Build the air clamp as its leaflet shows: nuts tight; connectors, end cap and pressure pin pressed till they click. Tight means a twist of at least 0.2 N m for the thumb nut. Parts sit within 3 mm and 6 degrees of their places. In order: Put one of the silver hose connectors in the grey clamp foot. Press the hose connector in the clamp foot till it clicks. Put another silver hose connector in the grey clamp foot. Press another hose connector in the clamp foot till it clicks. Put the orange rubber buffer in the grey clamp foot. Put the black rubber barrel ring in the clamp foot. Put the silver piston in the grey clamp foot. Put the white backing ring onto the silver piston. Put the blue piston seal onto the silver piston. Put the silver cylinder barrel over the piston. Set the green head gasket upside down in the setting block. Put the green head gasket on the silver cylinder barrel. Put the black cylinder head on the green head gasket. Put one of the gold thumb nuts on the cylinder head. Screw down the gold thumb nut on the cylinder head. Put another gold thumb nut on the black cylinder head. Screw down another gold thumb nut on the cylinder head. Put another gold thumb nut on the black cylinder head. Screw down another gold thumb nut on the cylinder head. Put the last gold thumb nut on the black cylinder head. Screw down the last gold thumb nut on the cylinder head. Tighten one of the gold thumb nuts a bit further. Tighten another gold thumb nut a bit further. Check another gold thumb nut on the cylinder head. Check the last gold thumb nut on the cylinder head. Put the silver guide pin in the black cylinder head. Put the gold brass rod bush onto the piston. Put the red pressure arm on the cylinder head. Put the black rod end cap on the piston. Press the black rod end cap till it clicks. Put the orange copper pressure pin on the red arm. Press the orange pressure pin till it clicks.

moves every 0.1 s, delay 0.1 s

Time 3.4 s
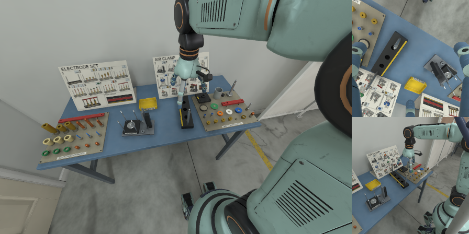C553 R511580344500600500402500481142t500418647i571541647m429541647e545507265 E489553

hold
B504500505
B515502518
B529504535
B542506550
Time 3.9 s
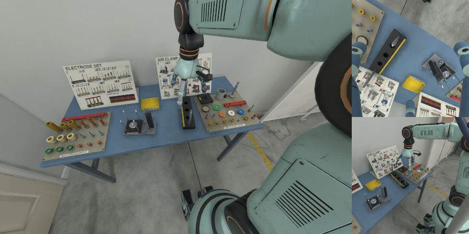C552 R510583346500600501402500480142t500418647i571541647m429541647e545511266 E489552

B550507560
B553507565
B551507564
B546507557
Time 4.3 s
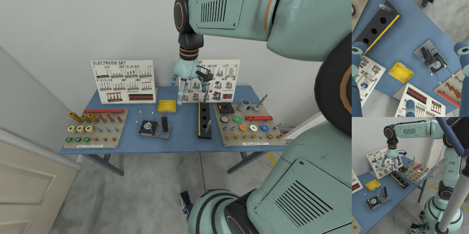C553 R505580347500600500402500479142t500418647i571541647m429541647e542506266 E489553

B538506546
B525504531
B511501514
hold
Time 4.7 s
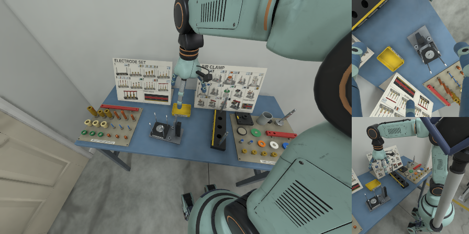C553 R510584344500600500402500480142t500418647i571541647m429541647e545510265 E489553

hold
hold
hold
hold
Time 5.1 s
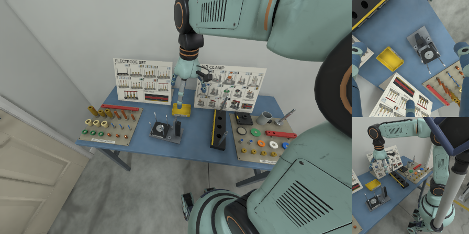C552 R512580346500600500402500481142t500418647i571541647m429541647e546507267 E489553

hold
hold
E494501
E476503
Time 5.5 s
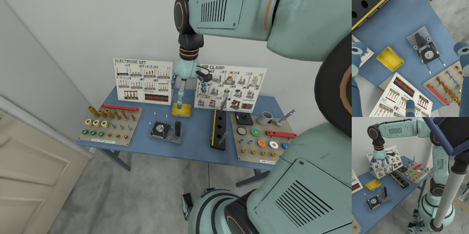C552 R512580346500600500402500481142t500418647i571541647m429541647e546507267 E489553

E455506
E445508
E457506
hold
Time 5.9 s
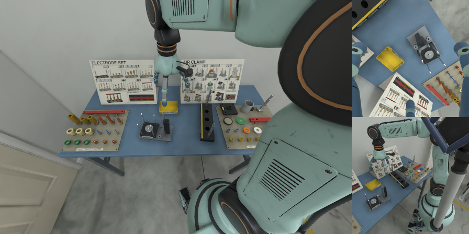C553 R489579345500600500406500467142t500418647i571541647m429541647e534506271 E478554

hold
hold
hold
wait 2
R504501501500502500500t500503500i497498500m503498500
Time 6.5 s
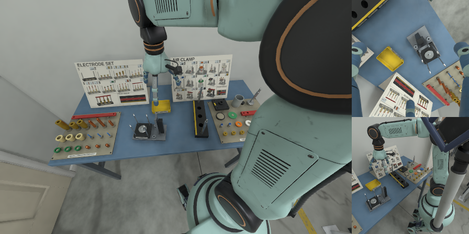C554 R483582344500600500409500459142t500418647i571541647m429541647e534508275 E476554

R508503501501505500500t500512500i490494500m510494500
R512504501502508500500i490494500m510494500
R515505502502511500500t500510499i491495499m509495499
R519506502502513500500t500506500i491495500m509495500
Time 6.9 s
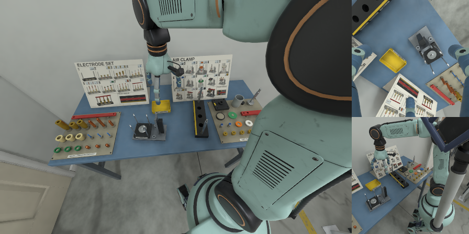C554 R487583345500600502406501467124t500430647i561535647m439535647e537508273 E476554

R521507502502515500500t500505500i490495500m510495500
R524507501503517500500t500505500i490494500m510494500
R526508502503518500500t500507500i490494500m510494500
R526508502503517499500t500508500i490494500m510494500
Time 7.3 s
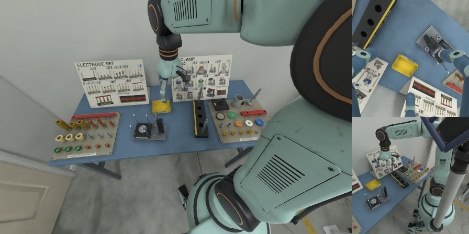C554 R496586345500600505400501491101t500437647i549528647m451528647e540506268 E476554

R527509502503518499500t500508500i490494500m510494500
R526509501503518500500t500508500i490494500m510494500
R526509501503517500500t500509500i490494500m510494500
R526508502503517499500t500509500i489494500m511494500
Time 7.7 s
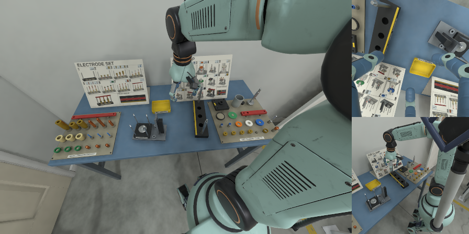C554 R507590346502600509401501515079t500446647i539522647m461522647e542506265 E476554

R527509503503518499500t500511500i489494500m511494500
R528509503503518500500t500512500i495497500m505497500
R528507501503518500500t500512500i495497500m505497500
R527507501503518499500t500512500
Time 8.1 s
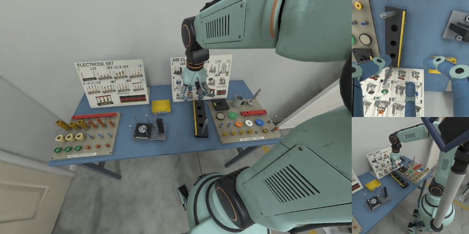C554 R520594348505599512410499543051t500461647i527516647m473516647e543505261 E476554

R526508502503518499500t500503499i493496498m507496498
R526509502503517500500t500511496i483490493m517490493
R526509503503517500500t500505499i495497498m505497498
R526509502503518499500t500511497i491495496m509495496
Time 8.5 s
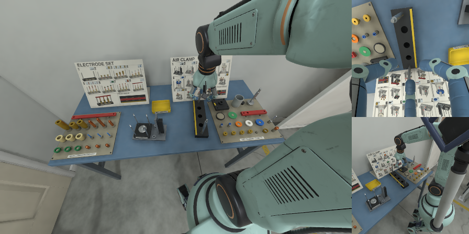C554 R531597349508599515423497563033t500470645i519511645m481511645e543505260 E476554

R525508501503518499500t500498502i510506504m490506504
R525509501503517500500t500496502
R526509501503517500500
R526508501503518499500
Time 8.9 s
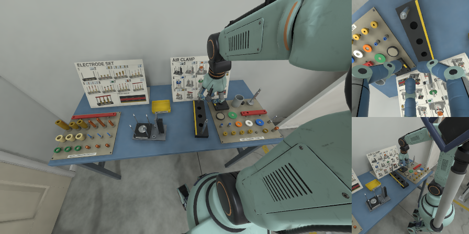C554 R544602349513598516445493583036t500473646i522513646m478513646e543505260 E476554

R525508502503518499500
R525508502503517499500
R524508501502516500500
R521507501502514500500
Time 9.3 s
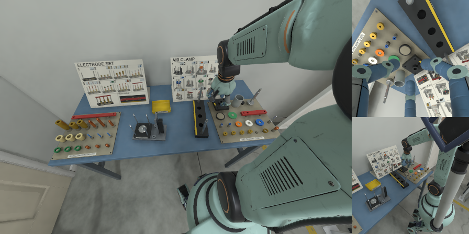C554 R554605350517597516466490594040t500472646i524514647m476514647e542505262 E476554

R518505502502512499500
R514504502502509499500
R510503502501506500500
R505502501
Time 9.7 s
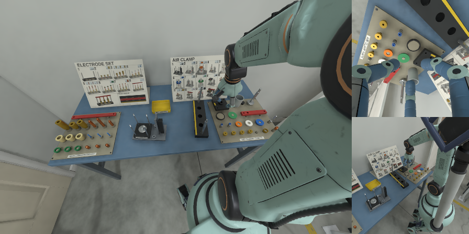C554 R562607351520597516484487598040t500472646i524514647m476514647e542506264 E476554

hold
R500500500500500499500
hold
hold
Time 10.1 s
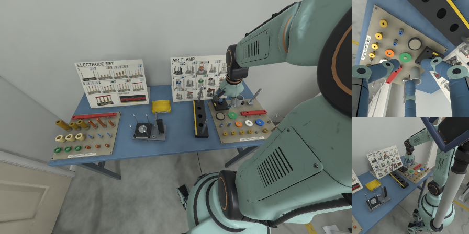C554 R563608351521597515486487598040t500472646i524514647m476514647e542506265 E476554

R501505499500502500500i499499500m501499500
R504511499501503500500t500505498i492496497m508496497
R507517498501505499500t500501500i499499500m501499500
R509522497500507498500t500507498i491495497m509495497
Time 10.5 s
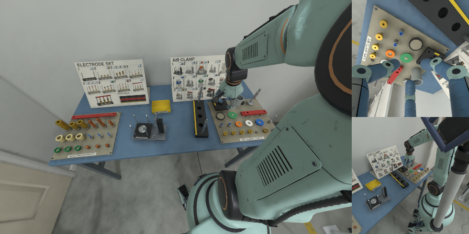C554 R564610351521597515489487598036t500473646i522513646m478513646e542506266 E476554

R511527496501508498500t500498501i502501501m499501501
R514531496501509498500t500499501m497502501
R515533495501509498500
R516533495501510498500
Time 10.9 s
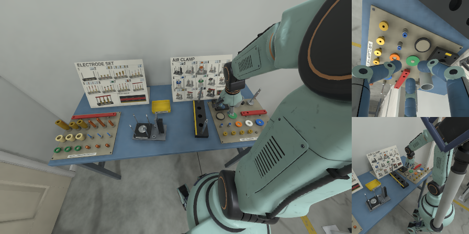C554 R569622349525596513500486599031t500475646i520512646m480512646e543507274 E476554

R516533496501510498500m499500500
R515533496501509498500
R512530496502508498500
R510525496501507498500
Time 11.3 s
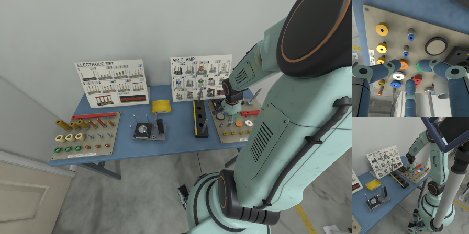C554 R576636347530595510514485598035t500474647i522513646m478513646e545511286 E476554

R508518498501506498500
R506512499501504499500
R504506499
R501502500
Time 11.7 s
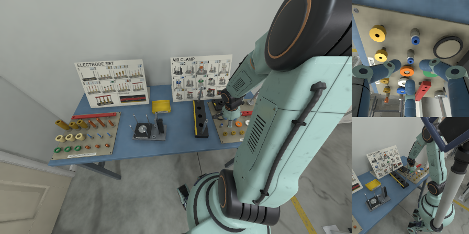C554 R580645346533594509523483596035t500474647i522513646m478513646e547514293 E476554

hold
hold
R502503501
R504506502499500501500
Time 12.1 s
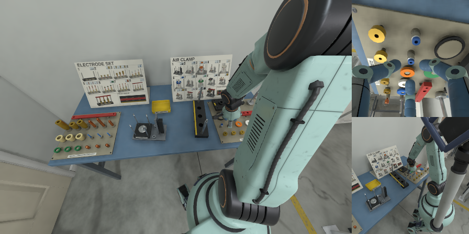C554 R580646346533594509523483596035t500474647i522513646m478513646e547514294 E476554

R506510503499501503500
R507513504499500503500
R506515503499500502500
R504514502500500502500
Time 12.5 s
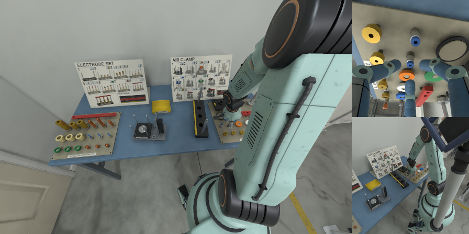C554 R582650348530595507524485596035t500474647i522513646m478513646e549517299 E476554

R502513501
R500512500
R500509500
R500506501
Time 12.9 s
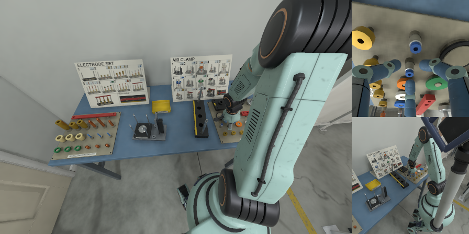C554 R583656348528596507524486596035t500474647i522513646m478513646e551520304 E476554

R500503500
R500501500
hold
hold
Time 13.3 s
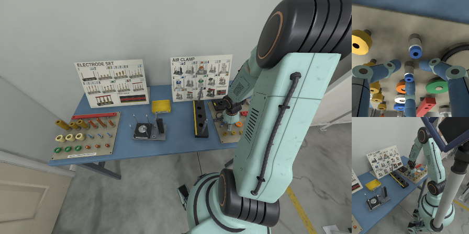C554 R583658348528596507524485596035t500474647i522513646m478513646e552521305 E476554

R501500499t500505500i496498500m504498500
R502501498
Rt500505500i496498500m504498500
R501500500t500503499i496498499m504498499
R501500500t500510496i488493494m512493494
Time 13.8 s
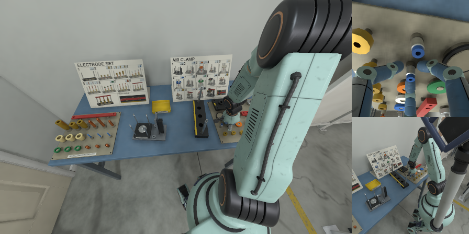C554 R584658348528596507524485596025t500480647i518511646m481511646e552521305 E476554

Rt500504498i496497498m504498498
Rt500507497i492495496m508495496
Rt500495502i506503503m495503503
Rt500497502i503502502m496502502
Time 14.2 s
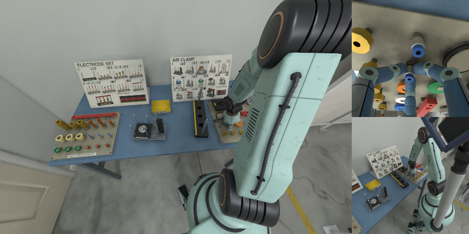C554 R584658348528596507524485596013t500485644i512507644m488507644e552521305 E476554

Rt500502499i496498499m503498499
Rt500510496i488493494m512493494
Rt500511495i486492492m514492493
Rt500509496i488493493
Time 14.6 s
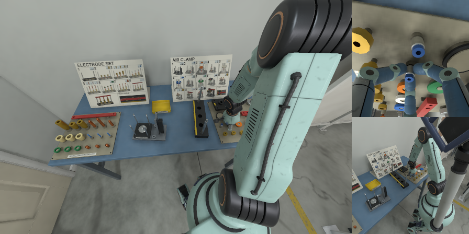C554 R584658348528596507524485596011t500485645i512507644m489506644e552521305 E476554

Rt500509496
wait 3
R500499500
R500498500
R500497500
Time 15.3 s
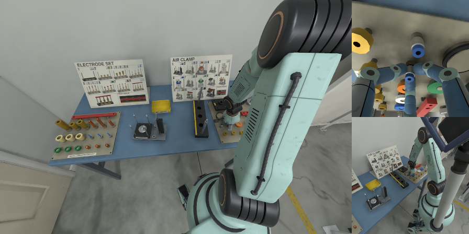C554 R584658348528596507524485596011t500486645i512507644m489506644e552521305 E476554

R500496500
R500494500
R500494500
R500493500
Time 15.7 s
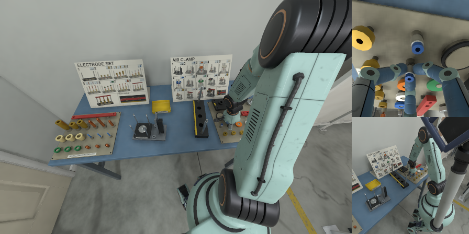C554 R584656348528596508524485596011t500486645i512507644m489506644e552520303 E476554

R500491500
R500490500
R500492499
R500494500
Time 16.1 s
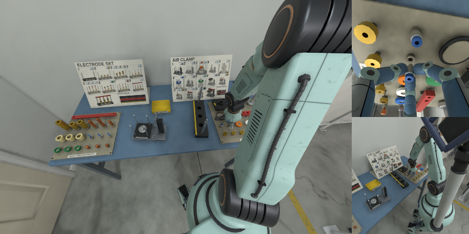C554 R584652348528596508524485596011t500486645i512507644m489506644e551517300 E476554

R500495500
hold
R500499500
hold
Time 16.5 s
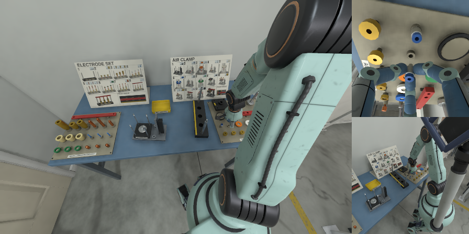C554 R584650348528596508524485596011t500486645i512507644m489506644e551517299 E476554

hold
R500494501499499500500
R500487502499498501500
R500480503500496502500
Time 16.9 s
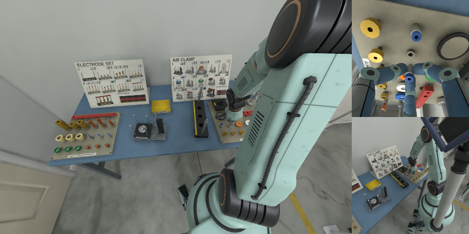C554 R584647348528596507523486596011t500486645i512507644m489506644e550516297 E476554

R500473504499495503500
R497464504499493503500
R493458504499492504500
R486460504498491504500
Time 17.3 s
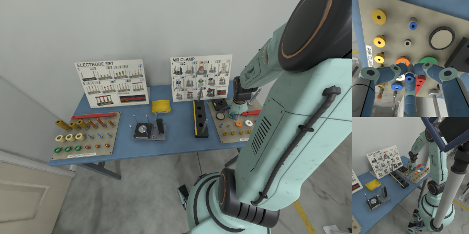C554 R583635350523597509515488598011t500486645i512507644m489506644e549512289 E476554

R479466506498489503500i489492494m510495495
R469474506498487502500
R460480506498486502500
R456485504498485502500
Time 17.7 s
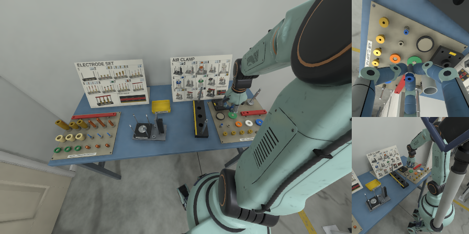C554 R571621352518598510498491600011t500486645i512506645m489506644e545508278 E476554

R453487504498485502500
R454489505499485503500
R455489506499485503500
R455487504498485502500
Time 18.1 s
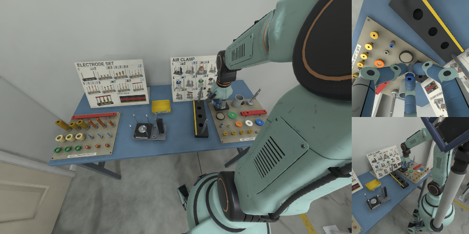C554 R551615354513599511475492597011t500486645i512506645m489506644e542507273 E476554

R453487501498484502500
R452490498500484502500
R453493495501483501500
R453497492501483500500
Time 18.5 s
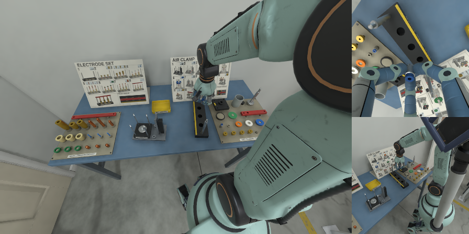C554 R531610353508599512453493588011t500486645i512506645m489506644e541507271 E476554

R452500490501483500500
R452501488501482501500
R452501487502482501500
R452501487502482501500
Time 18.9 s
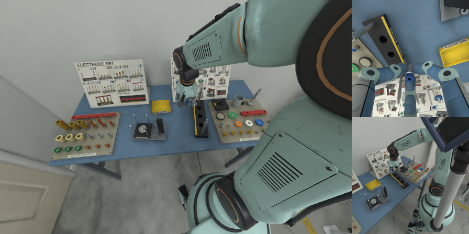C554 R510609349505599516431492572011t500486645i512506645m489506644e540507269 E476554

R452501488501482500500
R452502488501483500500
R454503486502483500500t501509495i488492492m509495495
R459504481502482500500
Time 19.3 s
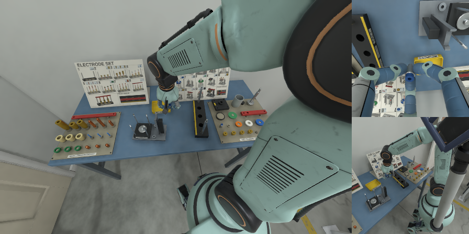C554 R489610343502598520415491552011t500486645i512506645m489506644e537507271 E476554

R463504477503482500500
R467505472504483499500
R472508470505484498500
R477513475504486499500
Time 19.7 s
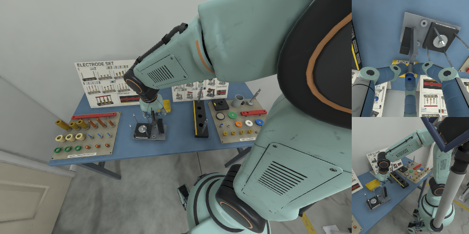C554 R472612331498596526403491524011t500486644i511506644m489506644e534508270 E476554

R483520481503488499500
R490529489
R495536495500498500500
R498536500
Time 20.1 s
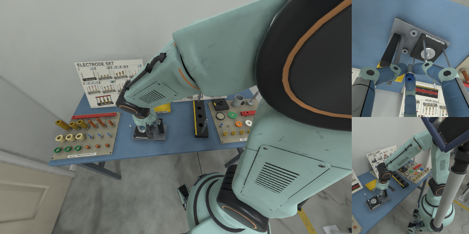C554 R467622325496596529401492513011t500486644i511506644m489506644e530509272 E476554

R498530503
R499523502
R500517501
R500509500
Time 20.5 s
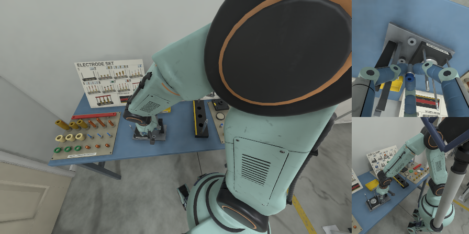C554 R466634326496596528401492513011t500486644i511506644m489506644e522512277 E476554

hold
hold
R501504500
R501510500
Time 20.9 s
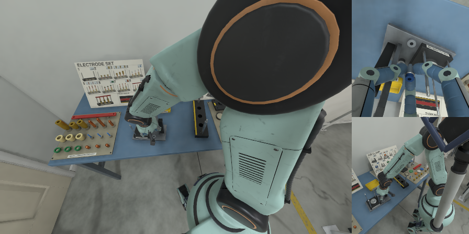C554 R466636326496596528401492513011t500486644i511506644m489506644e521512278 E476554

R501516500
R501519500
R500519500
R500518500
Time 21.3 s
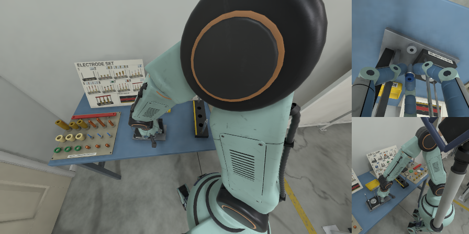C554 R467643326496596528401492513011t500486644i511506644m489506644e517515281 E476554

R500515500
R500513499
R501511499t501509496i488493493m508494496
R501510500
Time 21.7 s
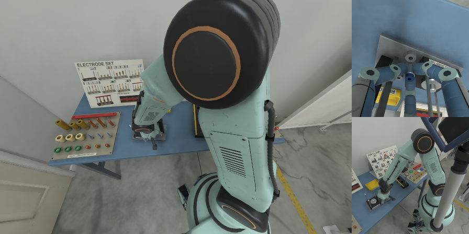C554 R467650326496596528401492513011t500486644i511506644m489506644e512517284 E476554

R500507501
R500504501
R500502500t501510496i489492493m510495495
hold
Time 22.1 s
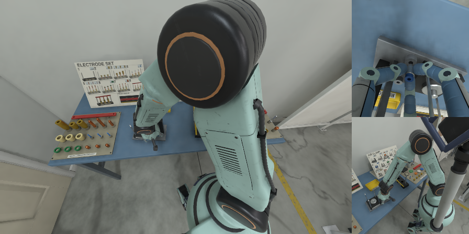C554 R467653326496596528401492513011t500486645i511507644m488506644e510519286 E476554

hold
hold
R501500500
R501500499
hold
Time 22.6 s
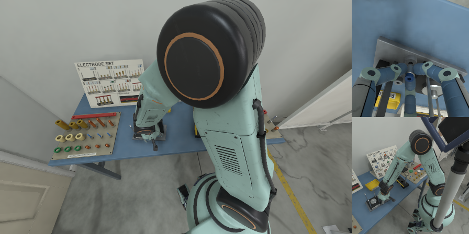C554 R467653326496596528401492513011t500486645i511507644m489506644e510519286 E476554

R500501500
R500502500
R500502500
R500502499
